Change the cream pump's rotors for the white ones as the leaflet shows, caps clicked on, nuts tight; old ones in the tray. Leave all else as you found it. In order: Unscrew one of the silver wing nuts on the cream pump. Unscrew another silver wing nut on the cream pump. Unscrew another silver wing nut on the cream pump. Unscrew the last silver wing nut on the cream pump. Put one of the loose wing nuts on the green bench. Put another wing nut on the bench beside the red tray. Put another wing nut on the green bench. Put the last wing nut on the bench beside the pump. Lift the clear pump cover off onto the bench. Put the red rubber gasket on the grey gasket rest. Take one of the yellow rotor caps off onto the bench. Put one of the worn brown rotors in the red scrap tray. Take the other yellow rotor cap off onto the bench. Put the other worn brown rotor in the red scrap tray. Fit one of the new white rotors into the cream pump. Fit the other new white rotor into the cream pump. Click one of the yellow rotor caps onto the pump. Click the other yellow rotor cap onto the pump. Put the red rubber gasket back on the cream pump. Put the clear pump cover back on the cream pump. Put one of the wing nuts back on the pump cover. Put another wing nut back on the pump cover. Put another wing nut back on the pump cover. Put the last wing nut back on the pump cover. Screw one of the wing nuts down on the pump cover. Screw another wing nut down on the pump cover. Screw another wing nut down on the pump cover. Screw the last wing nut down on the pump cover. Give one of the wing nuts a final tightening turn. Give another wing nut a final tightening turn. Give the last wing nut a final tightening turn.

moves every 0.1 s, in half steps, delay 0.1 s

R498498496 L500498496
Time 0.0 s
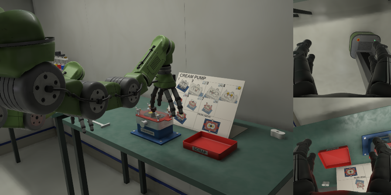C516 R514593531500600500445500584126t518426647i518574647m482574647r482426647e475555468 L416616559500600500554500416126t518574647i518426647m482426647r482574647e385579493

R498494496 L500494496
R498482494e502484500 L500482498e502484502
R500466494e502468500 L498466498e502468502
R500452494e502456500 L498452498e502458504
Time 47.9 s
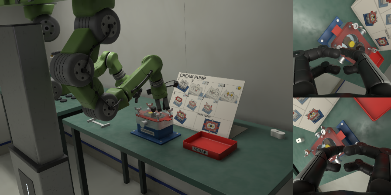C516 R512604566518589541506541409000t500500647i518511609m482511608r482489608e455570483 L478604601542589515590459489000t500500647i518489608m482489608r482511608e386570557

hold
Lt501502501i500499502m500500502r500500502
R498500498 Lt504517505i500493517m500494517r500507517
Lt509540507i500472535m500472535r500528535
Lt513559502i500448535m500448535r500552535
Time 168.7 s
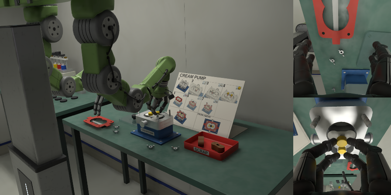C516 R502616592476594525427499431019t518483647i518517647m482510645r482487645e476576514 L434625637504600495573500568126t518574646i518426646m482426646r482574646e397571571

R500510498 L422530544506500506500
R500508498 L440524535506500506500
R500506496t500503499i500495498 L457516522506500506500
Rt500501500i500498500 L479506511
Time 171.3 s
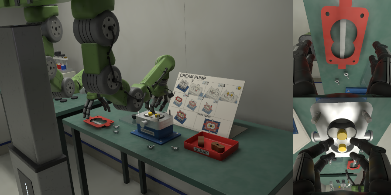C516 R502614593476594525427500431030t518477646i518523646m482524646r482476646e476575515 L418632647500600500573500568126t518574646i518426646m482426646r482574646e395573572

Rt500504500i500496500m500495500r500505500
Rt500504500i500496500m500495500
Rt500504500i500496500m500495500r500505500
Rt500504500i500496500m500495500r500505500
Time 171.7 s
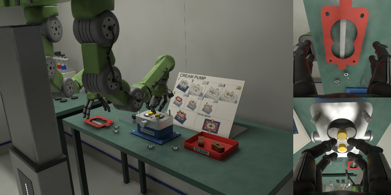C516 R502614593476594525427500431019t518483646i518518646m482518646r482482646e476575515 L418632647500600500573500568126t518574646i518426646m482426646r482574646e395573572

Rt500504500i500496500m500495500
Rt500504500i500496500m500495500r500505500
Rt500504500i500496500m500495500r500505500
Rt499500500i500499500m500499500r500501500
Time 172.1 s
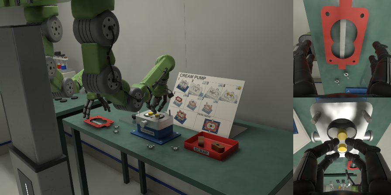C516 R502614593476594525427500431009t518488646i518513646m482512647r482487647e476575515 L418632647500600500573500568126t518574646i518426646m482426646r482574646e395573572

Rt500504498i500493497m500493497r500507497
Rt500501500i500498500m500499500r500501500
Rt500503500i500496499m500496499r500504499
Rt500505498i500492497m500492497r500508497
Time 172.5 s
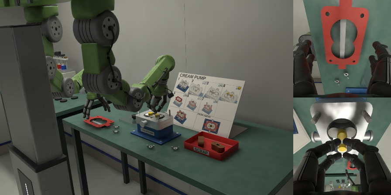C516 R502614593476594525427500431002t518491645i518509645m482508645r482492645e476575515 L418632647500600500573500568126t518574646i518426646m482426646r482574646e395573572

R500500498t500510496i500486494m500485494r500514494
R500506498t500498501i500502502m500503501r500497501
R498512498
R498514496
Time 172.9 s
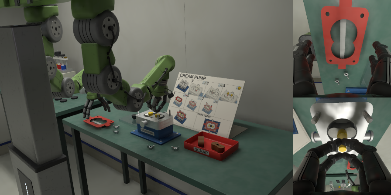C516 R502615593476594525427500431000t518492646i518507645m482507646r482493645e476576515 L418632647500600500573500568126t518574646i518426646m482426646r482574646e395573572

R500510496m500502501
R500512496i500502501
R500516498
Ri500503501
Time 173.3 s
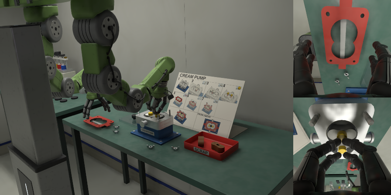C516 R502616593477594525427500431000t518491646i518507646m482510647r482490646e476576515 L418632646500600500573500568126t518574646i518426646m482426646r482574646e395573572

Rt501498501i500503501
R500514496
Ri500503502
Rt501497502
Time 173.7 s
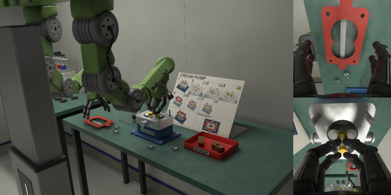C516 R502616594477594525427500431001t518492646i518509645m482510647r482490646e476576515 L418632646500600500573500568126t518574646i518426646m482426646r482574646e395573573

Rt501496502
R500508494
R500496494t501495502i500503503
R500486496
R500476496t500499501i500503502
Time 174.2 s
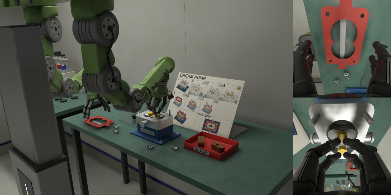C516 R502615593476594524427500431006t519489647i518510647m482510647r482490646e476576515 L418632647500600500573500568126t518574646i518426646m482426646r482574646e395573573

R498468496t500496499i500505499m500505500r500494500 L498498496
R498468496t499491499i500509498m500511500r500489500
R498476498t500486499i500514498m500516500r500484500
hold
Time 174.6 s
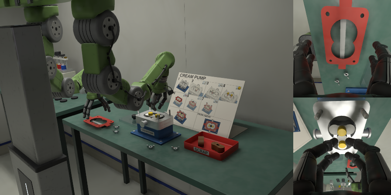C516 R502609593476594525427500431023t518480647i518519647m482519647r482481646e477574515 L418632646500600500573500568126t518574646i518426646m482426646r482574646e395573572

Rt500494500
hold
hold
R500498496
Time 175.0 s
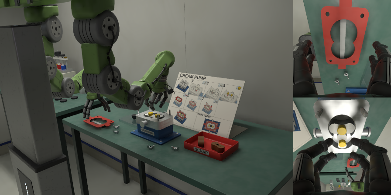C516 R502609593476594525427500431037t518474647i518526646m482526647r482474646e477574516 L418632647500600500573500568126t518574646i518426646m482426646r482574646e395573572

hold
R501494488500496498500t500505500i500496501m500495500r500504501 L498508500
R506488472498490498500 L500528502500502500500
R513482449496480496500t500505500i500495500m500495500r500504500 L500540504
R518480429494472494500t500501500i500498500m500499500 L500540500
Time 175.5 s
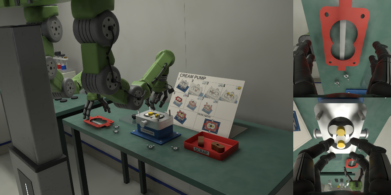C516 R502608591476594523430500429031t518477647i518524647m482523647r482476647e477573515 L418635647500600500573500568126t518574646i518426646m482426646r482574646e395574573

R521490415494468492500t500505499i500492498m500493498r500508498 L500532498
R523504407494464492500t500502500i500497500m500498500r500502500 L500524496
R523524407494464492500t500503499i500495499m500495499r500504499 L500516498t500494500i500506500m500507500r500493500
R521548413493466490500t500499501i500501501m500501501r500500501e478490459 L500512498t500489500i500511500m500511500r500489500e500504500
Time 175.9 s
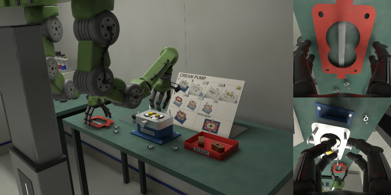C516 R508606571477596514450500413021t518482646i518518646m482518646r482481646e474568505 L418643647500600499574500568126t518574646i518426646m482426646r482574646e395576574

R518570425496470492500t500499500i500501500 L500508498t500493502i500510503m500510503r500490503
R517586437496474494500 Lt500501500i500501500m500501500r500499500
R515592445496480494500 Li500501500m500501500r500499500
R513586449498482492500 Lt500492502i500516502m500517502r500483502
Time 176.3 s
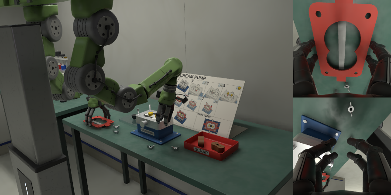C516 R512622556480598506469499405022t518481646i518519646m482519647r482481647e469572498 L418645647500600500574500568117t518567647i518434648m482434648r482566648e395577574

R512572457500484494500 Lt500480503i500532502m500533502r500467502
R508554467500488496500 Lt500474503i500540500m500541500r500458500
R505534480500494496500 L498496498t500478502i500536500m500537500r500461500
L498492500t500480502i500533501m500534501r500465501
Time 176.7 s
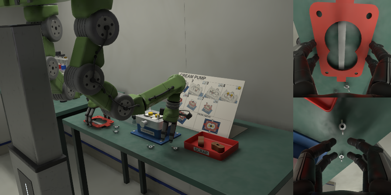C516 R514636548482598504479500402022t518481646i518519646m482519647r482481647e467575495 L418645647500600500574500568110t518564648i518438648m482438648r482564647e395577573

L498484500t500482502i500530501m500531501r500468501
L500476498t500485502i500526502m500527502r500471502
L500472498t500487502i500523502m500524502r500475502
L500474498t500489502i500520502m500521502r500477503
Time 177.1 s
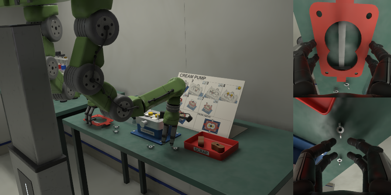C516 R514637547483598503480500402022t518481646i518519646m482519647r482481647e467576495 L418642647500600500574500568110t518565648i518438648m482438648r482564647e395576573

L500480498t500490502i500518502m500519502r500479503
Lt500491502i500517502m500518502r500480503
L498496498i500516502m500517502r500481503
Lt500491502i500515502m500516502
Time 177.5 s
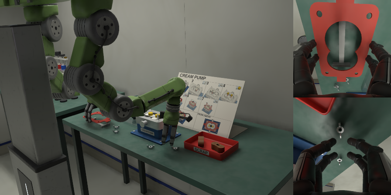C516 R514637547483599503480500402022t518481646i518519646m482519647r482481647e467576495 L418638647500600500574500568111t518565648i518438648m482438648r482565647e395575573

Lr500480503
L508492494r500479503
L523480483
L543464472
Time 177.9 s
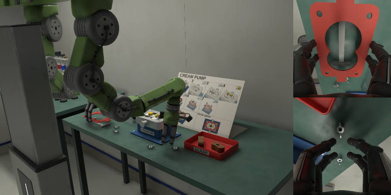C516 R514637548483599503480500402022t518481646i518519646m482519647r482481647e467576495 L419637647500600500574500568111t518566648i518438648m482438648r482565647e395575573

L560450459
L572442454
L575440452
L577438450
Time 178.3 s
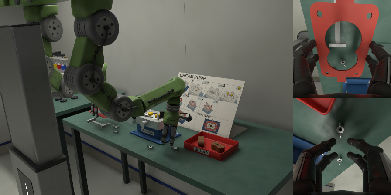C516 R514637547483599503480500402022t518481646i518519646m482519647r482481647e467576495 L432626638500600500574500568111t518565648i518438648m482438648r482565647e396573570

L577438450
L577440450
L575438450
L577442448
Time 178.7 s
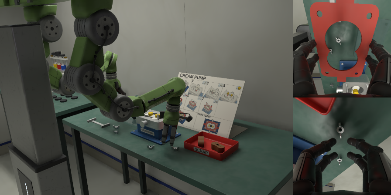C516 R514637547483599503480500402022t518481646i518519646m482519647r482481647e467576495 L449613628499600501574500568111t518565648i518438648m482438648r482565647e399569570

L583448445
L589462443
L591478441498498498500
L591490439
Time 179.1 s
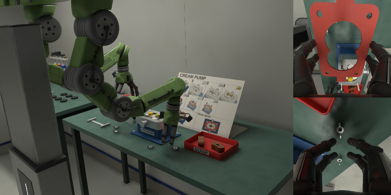C516 R514637547483599503480500402022t518481646i518519646m482519647r482481647e467576495 L467604616499600500573500568111t518565648i518438648m482438648r482565647e406564572

L593496439
L593502441
L591508441
L583512445500500498500
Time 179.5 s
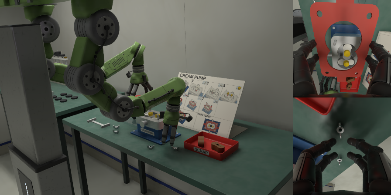C516 R514637547483599503480500402022t518481646i518519646m482519647r482481647e467576495 L490604602499600500573501568111t518565648i518438648m482438648r482565647e422563573

L572516454t500490502i500516502m500517502r500478503
L548520467
L521524485
L502524496
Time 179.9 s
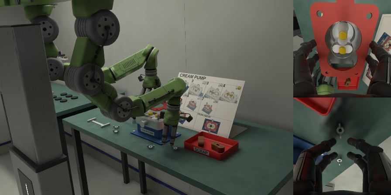C516 R514638547483599503480500402022t518481646i518519646m482519647r482481647e467576495 L501609594499600500573501568111t518565648i518438648m482438648r482565647e429565572

L496520500
L496514500
hold
L498500500
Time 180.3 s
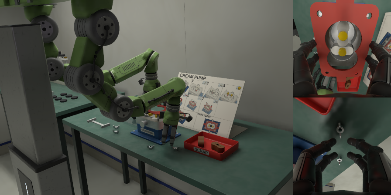C516 R514637547483599503480500402022t518481646i518519646m482519647r482481647e467576495 L501612594500600500573500568111t518565648i518438648m482438648r482565647e429566572

hold
hold
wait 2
L496498502
hold
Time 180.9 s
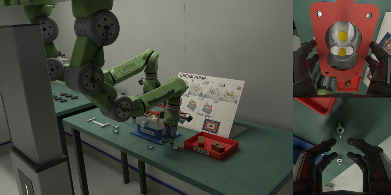C516 R514637547483598503480500402022t518481646i518519646m482519647r482481647e467576495 L501612594500600500573500568111t518565648i518438648m482438648r482565647e429567572

L496500500
hold
hold
L498498498
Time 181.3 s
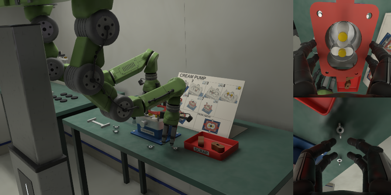C516 R514637547483598503480500402022t518481646i518519646m482519647r482481647e467576495 L501612595500600500573500568111t518565648i518438648m482438648r482565647e428567572

L498500498500498500500
L498502498
L498504498
L498504498
L498504500
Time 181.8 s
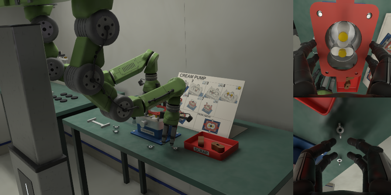C516 R514637547483599503480500402022t518481646i518519646m482519647r482481647e467576495 L501613594500600500572500569111t518565648i518438648m482438648r482565647e428567572

L498506500
L498508500
L496504498
hold
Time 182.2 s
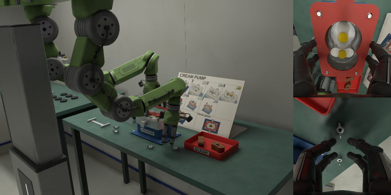C516 R514637547483599503480500402022t518481646i518519646m482519647r482481647e467576495 L501615595500600500572500569111t518565648i518438648m482438648r482565647e428568572

hold
hold
L498512500
L498524500
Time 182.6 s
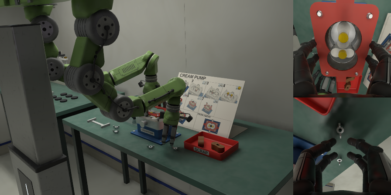C516 R514637547483599503480500402022t518481646i518519646m482519647r482481647e467576495 L501615594500600500572500569111t518565648i518438648m482438648r482565647e428568571

L498526500
L498522498
L496516498
L498508498t500493502i500512502m500513502r500483503
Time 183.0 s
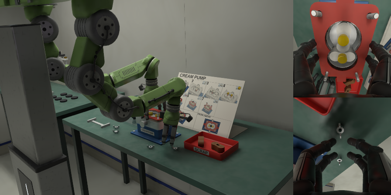C516 R514637547483599503480500402022t518481646i518519646m482519647r482481647e467576495 L501621594500600500572500569111t518565648i518438648m482438648r482565647e427570571

L498504500t500498501i500504501m500504501r500494502
Lt500501500i500499500m500499500r500501500
Lt500501500i500499500m500498500r500501500
Lt500502500i500498500m500498500r500502500
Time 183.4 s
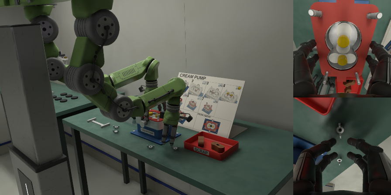C516 R514637547483599503480500402022t518481646i518519646m482519647r482481647e467576495 L501621594500600500572500569113t518567648i518437648m482437648r482566647e427570571

Lt500502500i500498500m500498500r500502500
Lt500502500i500496500m500497500r500502500
Lt500501499i500496500m500496500
Lt500501499i500497499r500501500
L498490498i500498499m500498499r500501500
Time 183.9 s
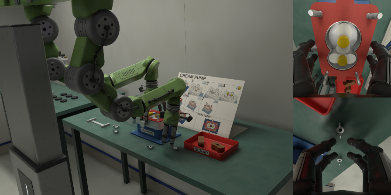C516 R514637547483599503480500402022t518481646i518519646m482519647r482481647e467576495 L501621594500600500572500569121t518570647i518432648m482432647r482569647e427570571

L498482498
L498474500
L496466502t500502500i500497500m500497500r500502500
L489466515t500504500i500495500m500495500r500504500
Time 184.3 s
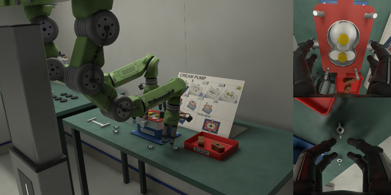C516 R514637547483598503480500402022t518481646i518519646m482519647r482481647e467576495 L501617595500600500572500569123t518570647i518431647m482431647r482570647e428569571

L482468529
L471462548
L460458566
L452470579
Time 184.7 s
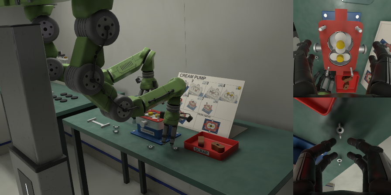C516 R514637547483598503480500402022t518481646i518519646m482519647r482481647e467576495 L495608604501600500572500569126t518574647i518426647m482426646r482574647e426565575

L449488587
L449514587
L450538581
L452554575502502500500
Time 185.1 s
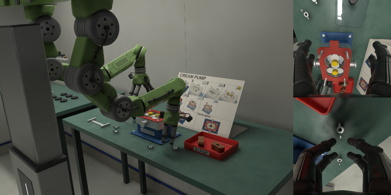C516 R514637547483599503480500402022t518481646i518519646m482519647r482481647e467576495 L486610621500600499572500569126t518574647i518426647m482426647r482574647e423565579

L456558575
L456562573
L458562570
L460560566
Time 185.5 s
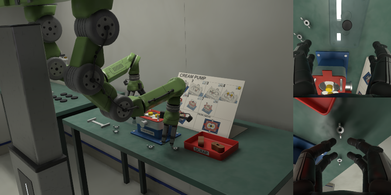C516 R514637547483599503480500402022t518481646i518519646m482519647r482481647e467576495 L476623637500600499573501568126t518574647i518426647m482426647r482574647e419569585

L465552562
L473540548
L480526533
L489512517
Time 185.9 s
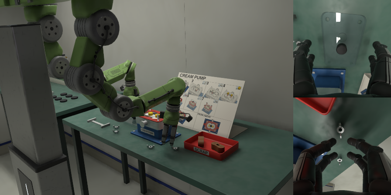C516 R514637548483599503480500402022t518481646i518519646m482519647r482481647e467576495 L470633649500600499573500568126t518574647i518426647m482426647r482574647e418571591

hold
hold
L498498496
hold
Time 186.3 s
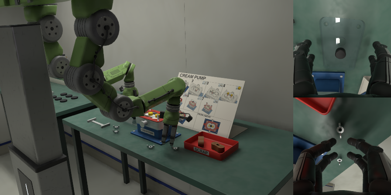C516 R514637547483599503480500402022t518481646i518519646m482519647r482481647e467576495 L469634651500600500573500568126t518574647i518426647m482426647r482574647e418571591

L500500496
L509510481500506500500
L516524469500510500500
L513540473500508500500
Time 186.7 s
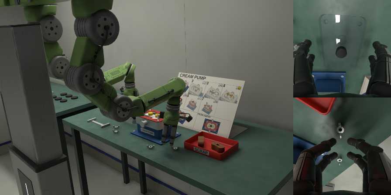C516 R514637547483599503480500402022t518481646i518519646m482519647r482481647e467576495 L471637647500600500576500566126t518574647i518426647m482426647r482574647e418572590

L505546488
L500538498
L500524500t500497500i500503500m500503500r500497500
L498516500t500491500i500509500m500509500r500492500
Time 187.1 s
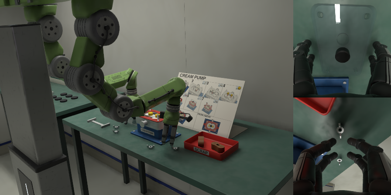C516 R514637547483599503480500402022t518481646i518519646m482519647r482481647e467576495 L472645646500600500576500565126t518573647i518427647m482427647r482573647e419573590

L498510498t500493501i500504501m500504501r500497501
L498504498t500490503i500516504m500516504r500484504
Lt500500499i500502499m500502499r500497499
Lr500499499
